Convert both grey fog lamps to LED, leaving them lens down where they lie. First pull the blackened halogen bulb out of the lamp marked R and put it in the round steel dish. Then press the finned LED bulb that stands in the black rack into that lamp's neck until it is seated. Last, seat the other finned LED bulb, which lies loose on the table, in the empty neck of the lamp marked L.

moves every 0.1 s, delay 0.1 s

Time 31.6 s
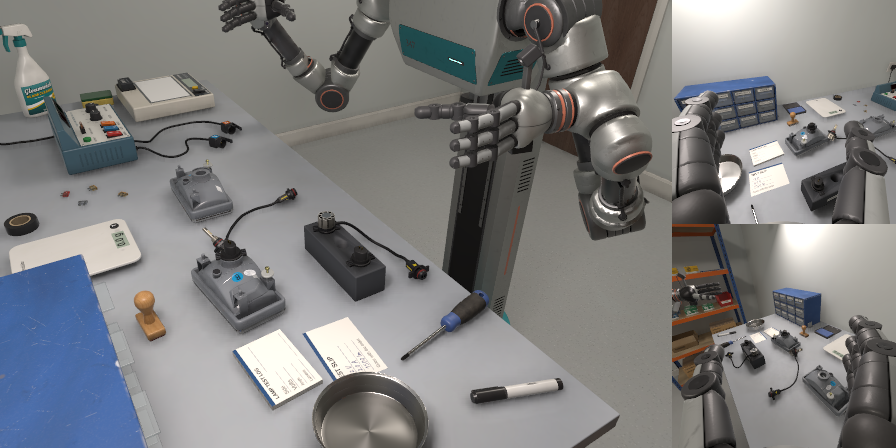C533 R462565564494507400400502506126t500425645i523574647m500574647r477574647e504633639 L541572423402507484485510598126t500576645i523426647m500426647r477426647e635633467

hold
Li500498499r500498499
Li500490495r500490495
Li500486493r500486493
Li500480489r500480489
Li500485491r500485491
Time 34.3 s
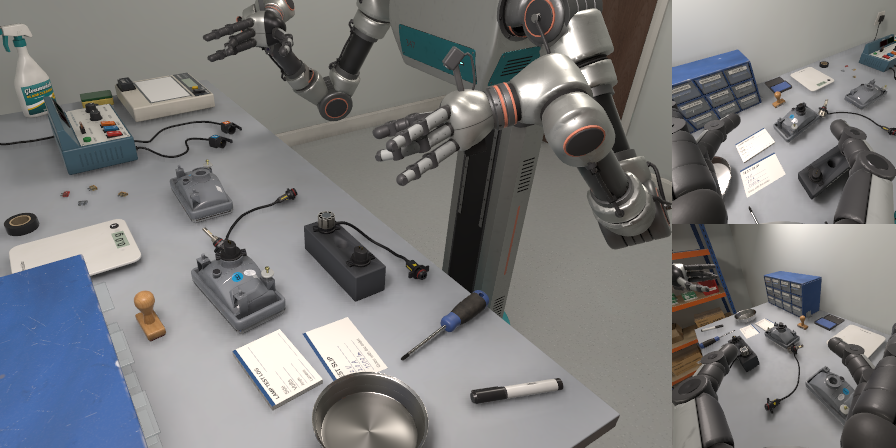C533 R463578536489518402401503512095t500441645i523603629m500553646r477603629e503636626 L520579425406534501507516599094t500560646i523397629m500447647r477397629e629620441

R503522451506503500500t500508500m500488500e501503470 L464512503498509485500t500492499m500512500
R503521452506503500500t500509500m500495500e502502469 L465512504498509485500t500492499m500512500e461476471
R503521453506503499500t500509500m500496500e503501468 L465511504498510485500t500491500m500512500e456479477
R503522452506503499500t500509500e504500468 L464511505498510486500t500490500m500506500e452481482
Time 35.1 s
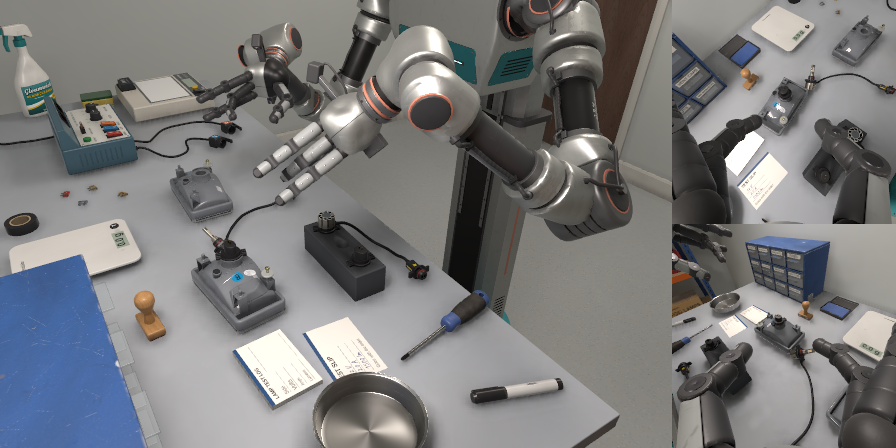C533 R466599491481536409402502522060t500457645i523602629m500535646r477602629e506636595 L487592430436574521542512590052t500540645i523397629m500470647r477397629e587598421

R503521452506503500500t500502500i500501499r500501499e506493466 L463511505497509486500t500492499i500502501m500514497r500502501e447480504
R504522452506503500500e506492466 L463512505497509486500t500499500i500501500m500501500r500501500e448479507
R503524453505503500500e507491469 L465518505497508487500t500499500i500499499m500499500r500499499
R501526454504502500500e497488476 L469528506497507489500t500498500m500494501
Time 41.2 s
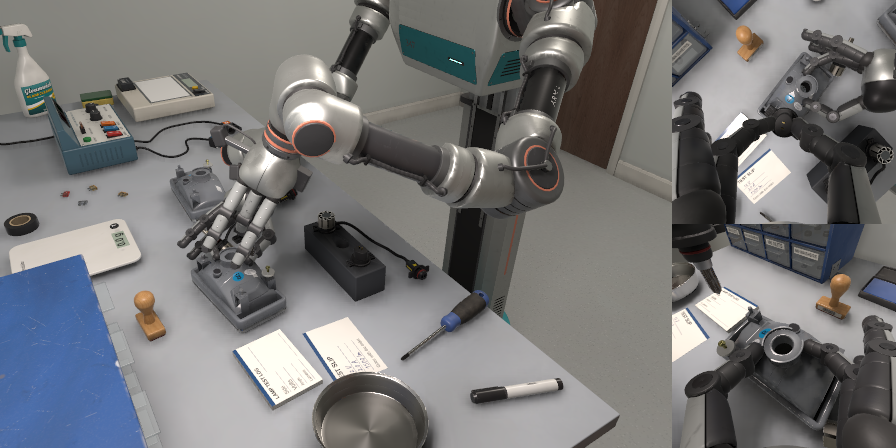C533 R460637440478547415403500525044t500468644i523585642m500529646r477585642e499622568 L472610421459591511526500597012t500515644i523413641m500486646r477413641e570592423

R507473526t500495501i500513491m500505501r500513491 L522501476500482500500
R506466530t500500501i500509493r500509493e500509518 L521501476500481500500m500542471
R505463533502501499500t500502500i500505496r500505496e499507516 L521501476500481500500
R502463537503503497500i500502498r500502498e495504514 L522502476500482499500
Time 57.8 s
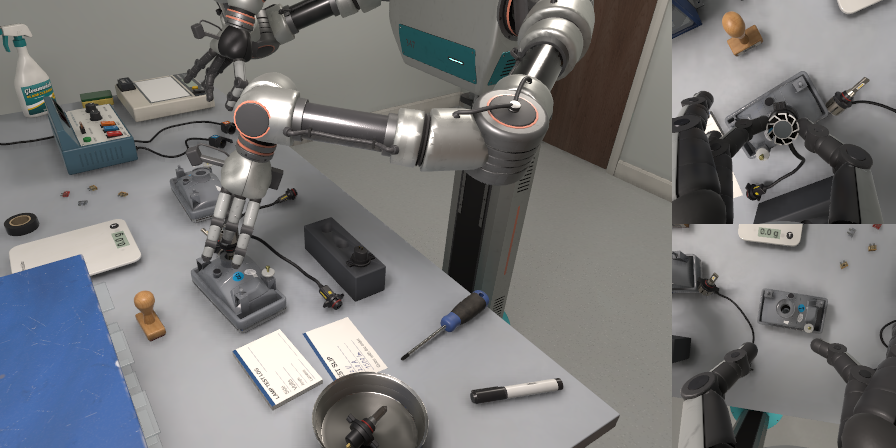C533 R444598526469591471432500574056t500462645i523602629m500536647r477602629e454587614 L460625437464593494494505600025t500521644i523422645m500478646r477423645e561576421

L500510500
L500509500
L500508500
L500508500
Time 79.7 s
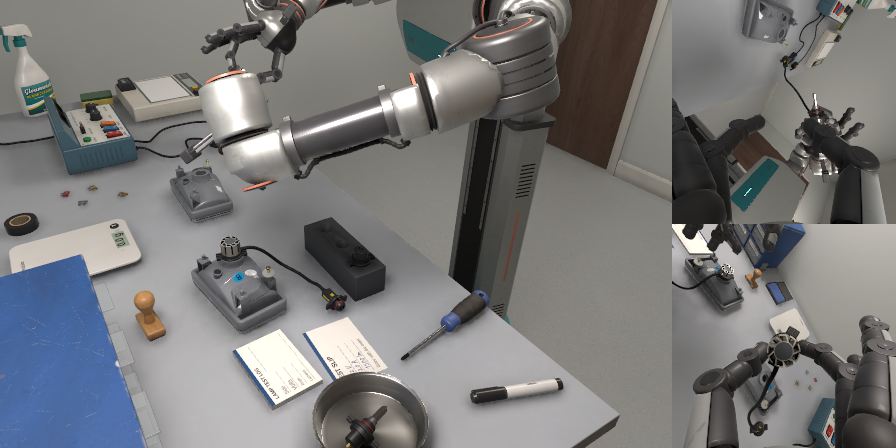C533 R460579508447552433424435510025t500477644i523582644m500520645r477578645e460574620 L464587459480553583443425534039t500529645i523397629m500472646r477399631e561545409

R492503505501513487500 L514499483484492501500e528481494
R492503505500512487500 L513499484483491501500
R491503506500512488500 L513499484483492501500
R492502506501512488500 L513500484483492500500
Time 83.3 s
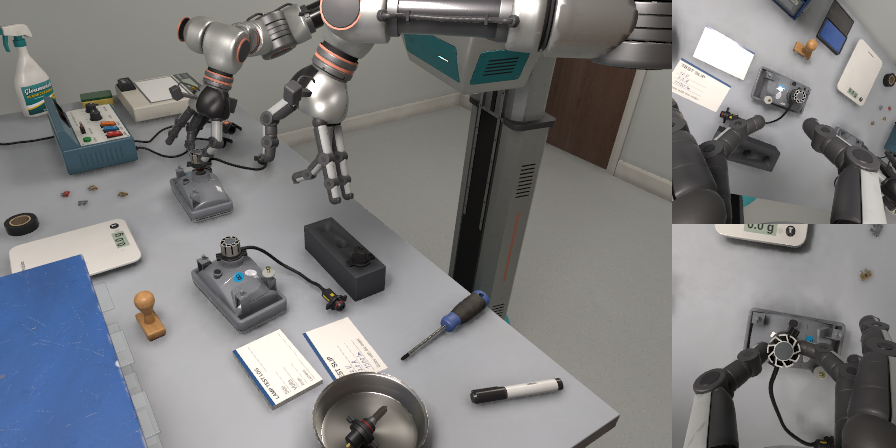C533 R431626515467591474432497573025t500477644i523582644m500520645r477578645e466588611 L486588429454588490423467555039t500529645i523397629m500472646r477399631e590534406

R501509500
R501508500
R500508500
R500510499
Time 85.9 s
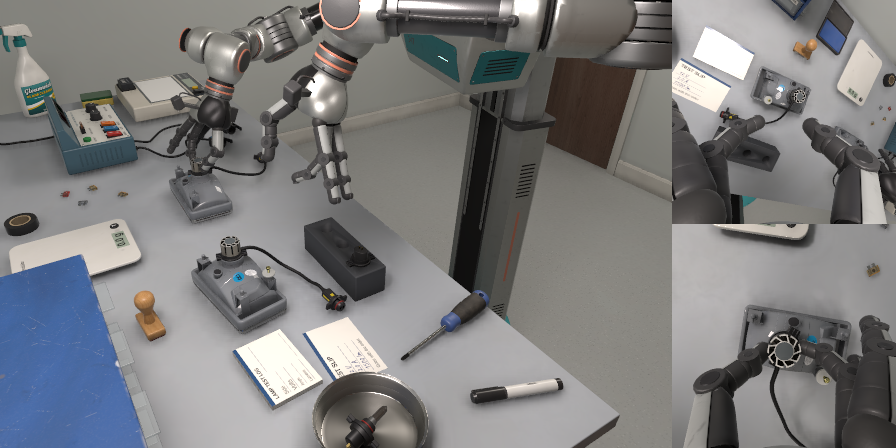C533 R431630515467591473432497573026t500478644i523582644m500521646r477578645e466589611 L486588429454588490423467555039t500529645i523397629m500472646r477399631e590534406

Rt500499500m500501500
Rt500499500m500501500
Rt500498500m500501500
Rt500494500i500504498m500506500r500504498
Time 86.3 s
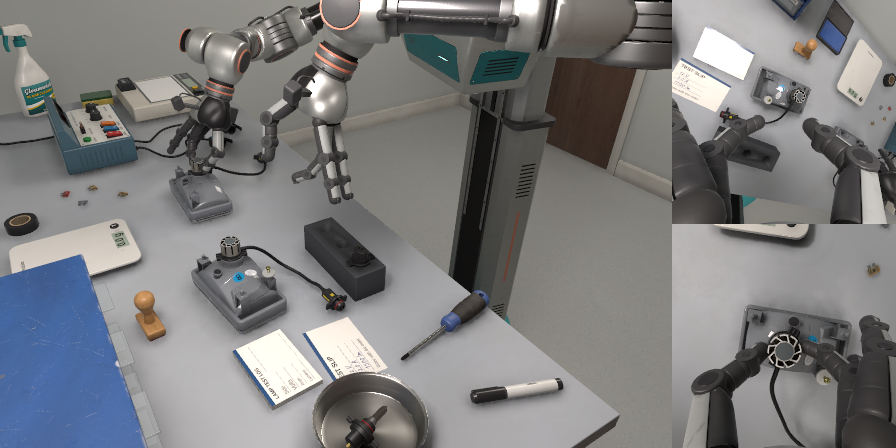C533 R431630514467591473432497573031t500476644i523582644m500524646r477578645e466589611 L486588429454588490423467555039t500529645i523397629m500472646r477399631e590534406

Rt500491501i500511493m500508500r500513493
Rt500494501i500515490m500506500r500514492
Ri500513490r500513492
R500497500i500509493r500511492
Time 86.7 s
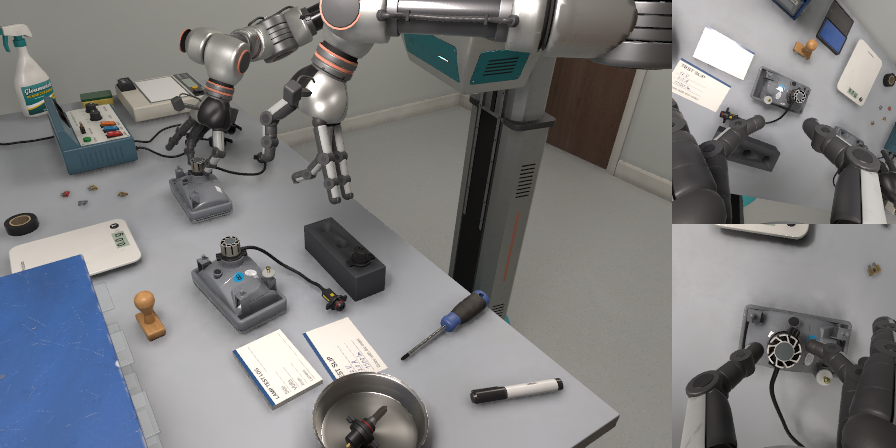C533 R431630515467591474432497573045t500468645i523596635m500531646r477592637e466589611 L486588429454588490423467555039t500529645i523397629m500472646r477399631e590534406

R500483500t500499500i500506495r500509493
R501468501i500504496r500507494e496490499
R506461505i500502498r500505496e494486501
R511460509e493484506
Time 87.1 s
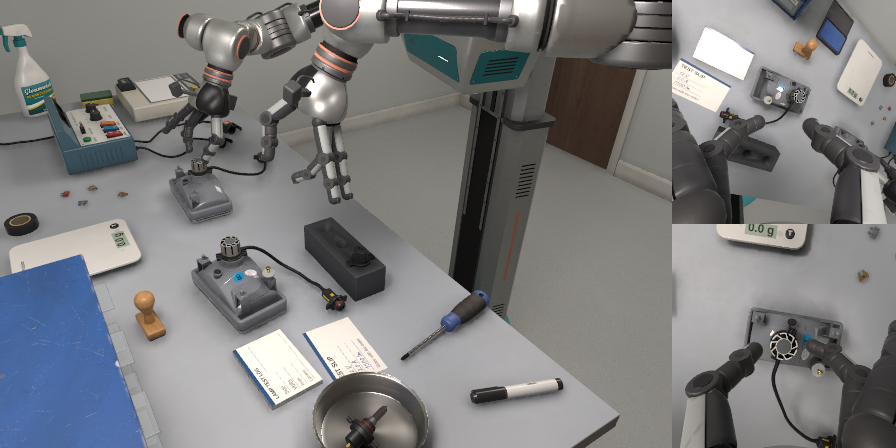C533 R432619515467591473432497573046t500468645i523601630m500531646r477601630e464585611 L486588429454588490423467555039t500529645i523397629m500472646r477399631e590534406

R519462516e493485512
R527465522e495490515
R530466526
R529469525
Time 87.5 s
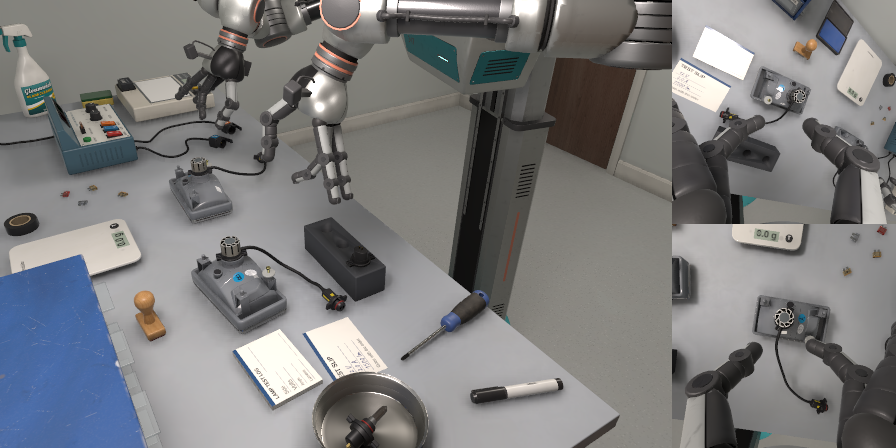C533 R441605523467590473432497573046t500468645i523602629m500531646r477603629e462581616 L486588429454588490423467555039t500529645i523397629m500472646r477399631e590534406

R518481515
R506494505
hold
hold
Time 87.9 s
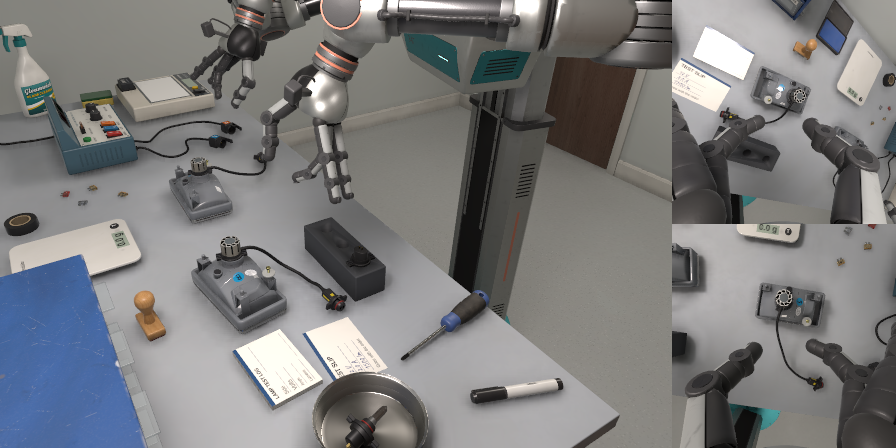C533 R448598528467590473432497573046t500468645i523602629m500531646r477603629e461578620 L486588429454588490423467555039t500529645i523397629m500472646r477399631e590534406

hold
hold
hold
hold
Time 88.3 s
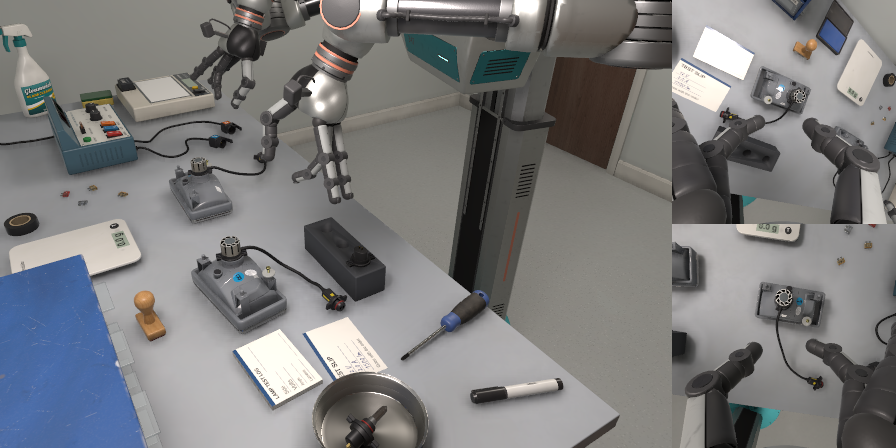C533 R448598528467591473432497573046t500468645i523602629m500531646r477603629e461578620 L486588429454588490423467555039t500529645i523397629m500472646r477399631e590533406

R500501499
hold
hold
hold
hold
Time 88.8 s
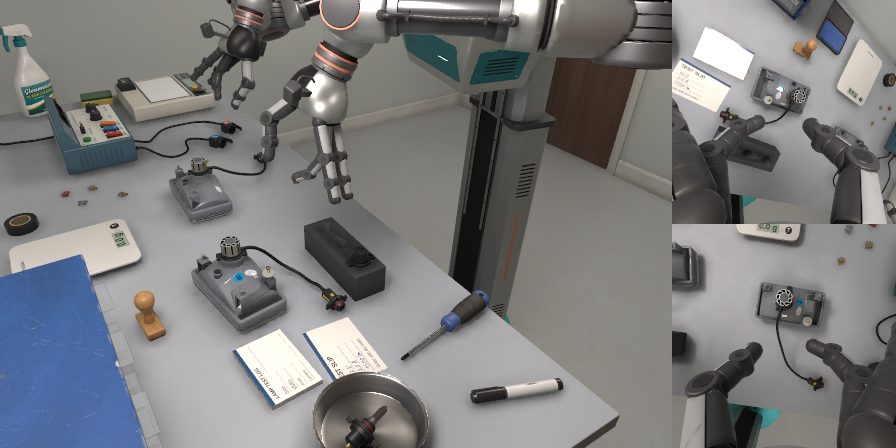C533 R448598528467591474432497573046t500468645i523602629m500531646r477603629e461578620 L486588429454588490423467555039t500529645i523397629m500472646r477399631e590533406

hold
hold
hold
hold
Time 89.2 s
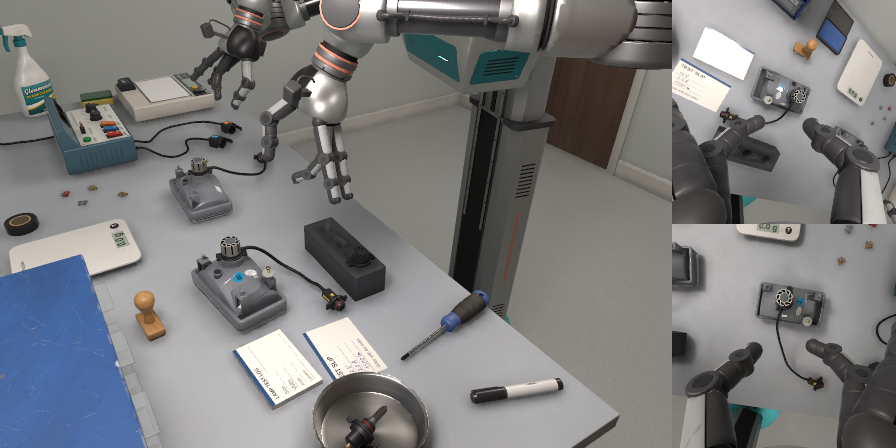C533 R448598528467591474432497573046t500468645i523602629m500531646r477603629e461578620 L486588429454588490423467555039t500529645i523397629m500472646r477399631e590533406

hold
hold
hold
hold
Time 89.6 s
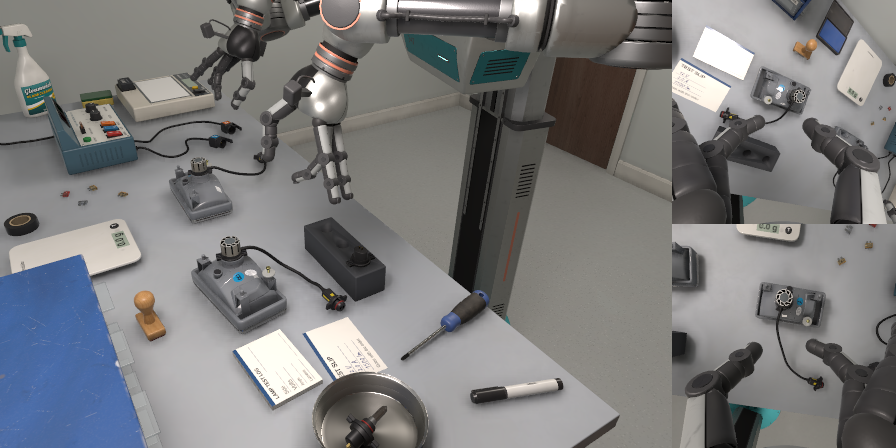C533 R448598528467591474432497573046t500468645i523602629m500531646r477603629e461578620 L486588429454588490423467555039t500529645i523397629m500472646r477399631e590533406

done
